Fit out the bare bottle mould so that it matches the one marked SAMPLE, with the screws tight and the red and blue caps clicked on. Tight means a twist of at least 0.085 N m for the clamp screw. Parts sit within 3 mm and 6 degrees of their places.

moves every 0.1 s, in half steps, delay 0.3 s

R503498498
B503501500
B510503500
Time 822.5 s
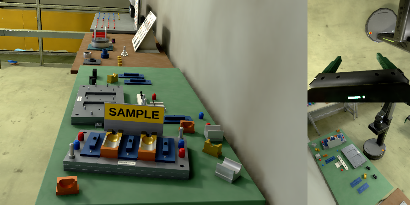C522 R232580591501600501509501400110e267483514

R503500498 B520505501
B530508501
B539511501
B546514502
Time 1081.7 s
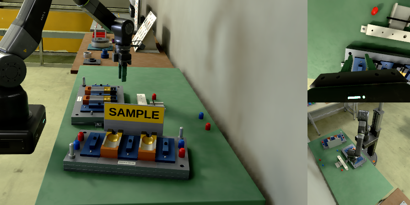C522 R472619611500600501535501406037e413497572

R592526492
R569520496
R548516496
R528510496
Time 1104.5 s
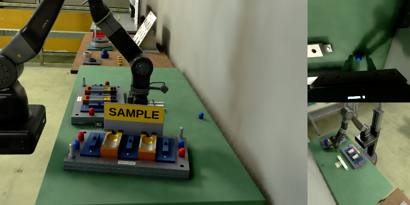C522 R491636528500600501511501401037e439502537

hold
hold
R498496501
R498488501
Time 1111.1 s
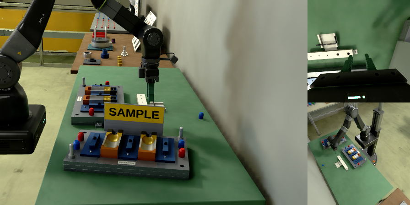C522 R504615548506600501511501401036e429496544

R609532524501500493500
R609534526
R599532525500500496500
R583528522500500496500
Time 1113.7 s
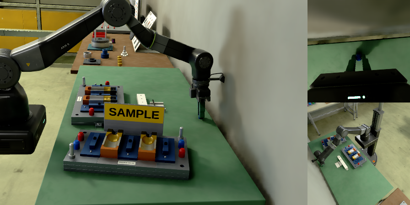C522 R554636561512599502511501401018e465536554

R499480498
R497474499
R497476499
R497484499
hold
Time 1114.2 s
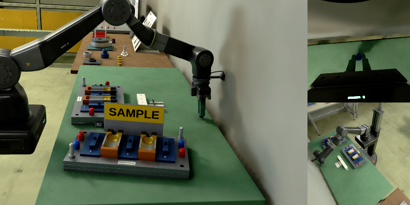C522 R554633561512599502511501401018e464535553

hold
hold
R482486508
R461472517
R434464530
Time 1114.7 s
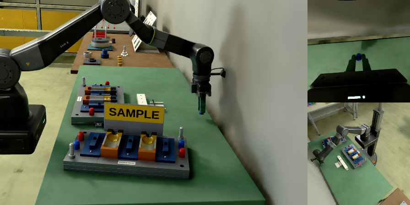C522 R554631561512599502511501401018e464534553

R412468540
R393470551
R381474557
R376480558
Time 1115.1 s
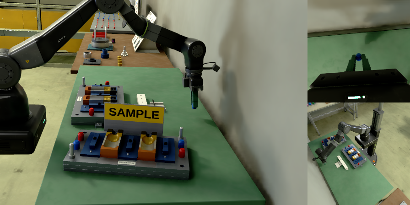C522 R544626566513599502511501401018e458525554

R380484556
R380484556
R377484559
R377486559
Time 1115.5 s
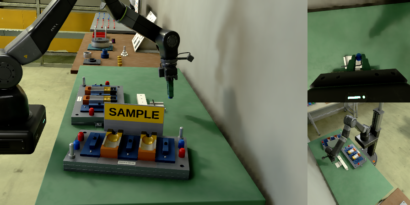C522 R519621578513599502511501401018e442510559

R378488557
R379490554
R378492552
R378496552
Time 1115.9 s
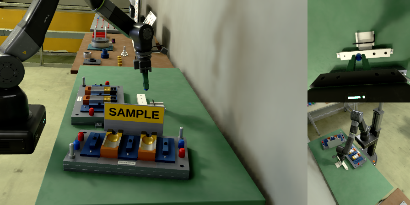C522 R493618590513599502511501401018e425499563

R379498554
R379500554
R381504550
R396508544
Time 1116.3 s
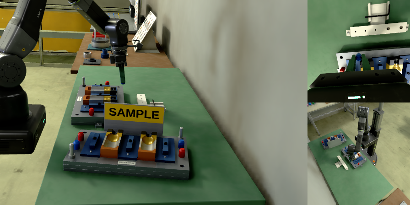C522 R467617602513599502511501401018e409493566

R416514538
R445520528
R467522519
R485514506
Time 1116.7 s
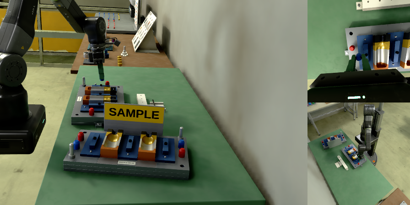C522 R444618612513599502511500401018e397490568

R496504500
hold
hold
hold
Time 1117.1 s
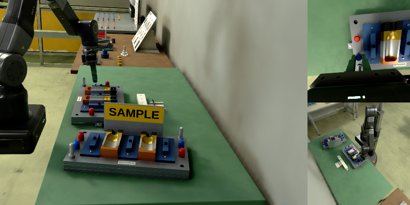C522 R437622616512599502511501401018e394491572

hold
R501500497
R503500496
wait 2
R499498498
hold
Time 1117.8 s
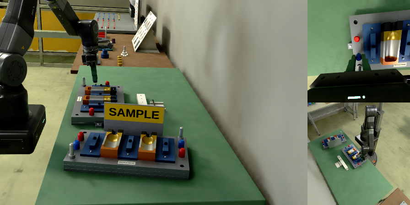C522 R437622615512599502511501401018e394491572

R500504500
R500512500
R500514500
R500512500
R499512498
R499512498
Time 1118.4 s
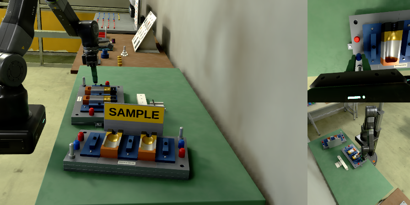C522 R438623616512599502511501401018e395492573

R499512498
R500514500
R500512500
R500512500
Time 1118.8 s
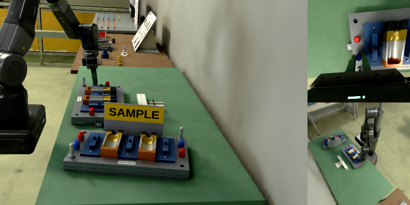C522 R438626616512599502511501401018e396493576

hold
hold
R499508498
R499504498
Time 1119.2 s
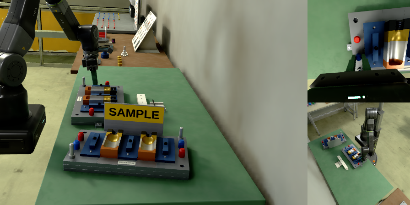C522 R438627616512599502511501401018e396494577

R499500498
R499498498
hold
hold
R500498500500500500514
R500498500500500500513
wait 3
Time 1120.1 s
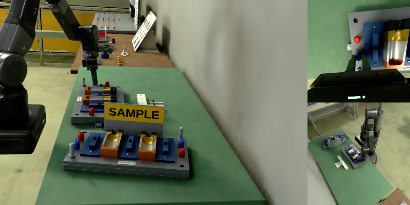C522 R438627616512599502511501401018e396493577

hold
R500486496
R501464493
R505440481500502500540
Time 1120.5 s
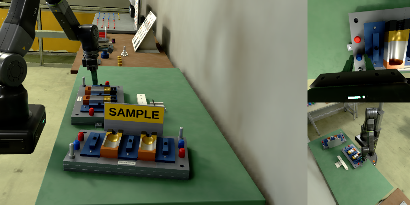C522 R438627616512599502511501401031e396493577

R512418464499502503540
R522410442500500504540
R534412421499498507540
R541420406498500508540
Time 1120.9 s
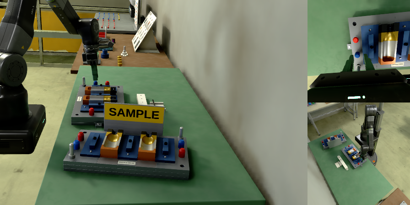C522 R438618614512599502510501401031e394490571

R546428399499500510531
R544440402499500510500
R538452412498500508500
R530466431
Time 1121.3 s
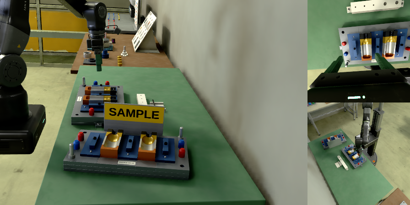C522 R446600597507600502511501401109e390483552

R524478452497500504500
R514488472
R507496487
hold
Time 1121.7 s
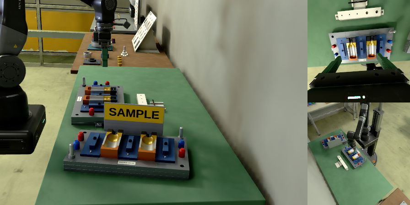C522 R454590580502600502511502401110e388481541

hold
hold
hold
hold
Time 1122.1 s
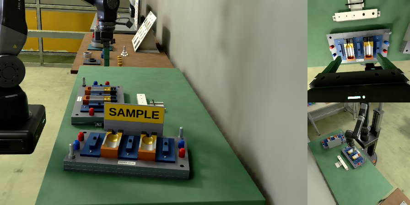C522 R455590577501600501511501401110e388480540

hold
hold
hold
hold
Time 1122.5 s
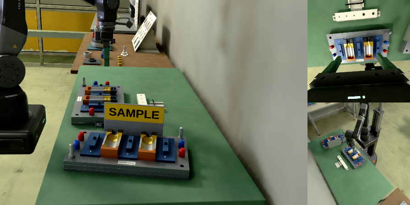C522 R455590577501600501511501401110e388481540

hold
hold
hold
hold
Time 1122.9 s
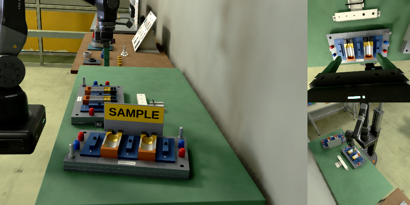C522 R455590577501600501511501401110e388481540

done
